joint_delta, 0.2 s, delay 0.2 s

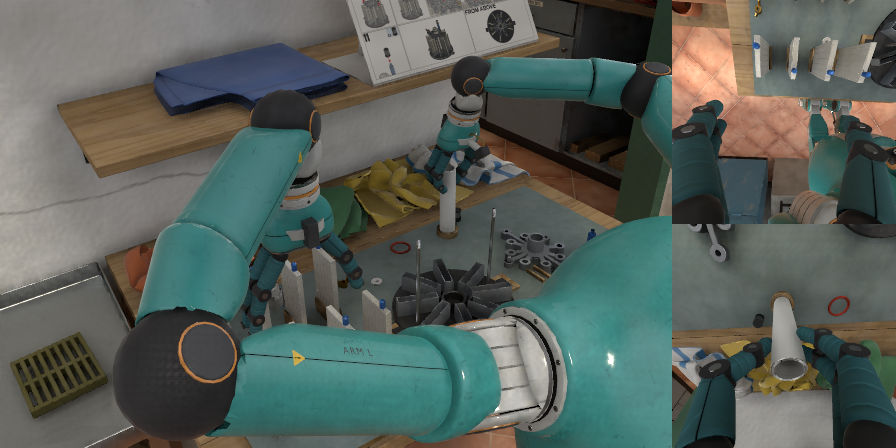R joints 117 61 -74 90 90 -87 -35, 606 -165 142, 21 0 -98, 0 100 0, 23, tips 0 -20 145, 12 21 147, -12 20 146. L joints 68 122 -7 128 -46 99 -43, 301 320 263, 0 0 -100, 0 -100 0, 126, tips 0 75 145, 12 -74 147, -12 -74 147. Torso joints 383. Base. Camera -257 574 753, 74 -41 -53, -51 -86 -6

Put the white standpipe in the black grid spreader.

R554502508538537458549485t500515495i500487496m500488496 L500504502498503500498500 T498
